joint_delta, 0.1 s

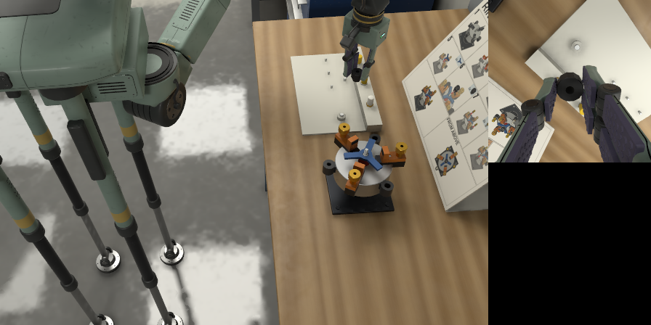R joints -60 115 76 96 -117 -100 -88, 700 49 170, 0 0 -100, -72 69 0, 26. Torso joints 605. Base. Camera 409 -854 1009, 1 61 -79, 100 -6 -4

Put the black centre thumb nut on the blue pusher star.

R559514479493483480330491
